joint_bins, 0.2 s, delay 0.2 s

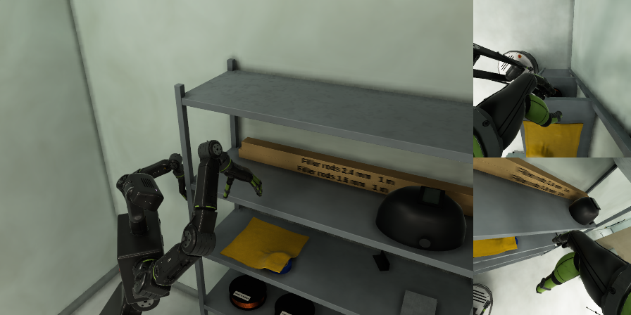R joints 143 24 -77 67 -83 114 -133, 405 -132 523, 0 0 -100, 100 0 0, 96, tips 15 -12 123, 21 106 124, 4 106 125, -13 107 122, -28 104 102. L joints 110 108 -79 128 -82 102 13, 309 458 175, 80 -8 -59, 59 -11 80, 42, tips 15 -19 124, 21 -75 125, 4 -76 125, -12 -76 122, -27 -78 109. Torso joints 423. Camera 119 -1385 1371, 19 86 -48, 97 -23 -4

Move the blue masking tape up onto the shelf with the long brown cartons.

128 128 128 128 128 128 128 255 128 128 128 128 128 128 128 128 128 128 128 128 128 128 128 124 128 131 128 128 127 128 111 128 128 128 128 128 128 128 128 128 128 128 128 128 128 128 128
